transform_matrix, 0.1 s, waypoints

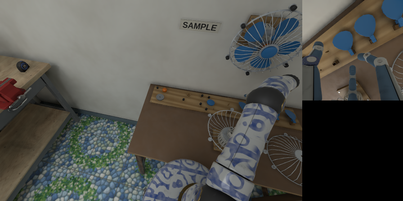R 636 -328 867, 18 -1 -98, -88 -44 -16, 72, tips 0 -85 146, 20 11 147, -20 11 146. Base. Camera 14 168 1548, 61 14 -78, 23 -97 0
matrix: 0.433 -0.882 0.183 0.636 -0.897 -0.442 -0.010 -0.328 0.090 -0.160 -0.983 0.867; gripper: 0.072; thumb: 0.000 -0.085 0.146; index: 0.020 0.011 0.147; middle: -0.020 0.011 0.146
base: 0.000 0.000 0.000

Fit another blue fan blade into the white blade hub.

matrix: 0.001 -0.967 0.254 0.661 -1.000 -0.001 -0.001 -0.322 0.001 -0.254 -0.967 0.821; thumb: 0.000 -0.086 0.146; index: 0.020 0.011 0.146
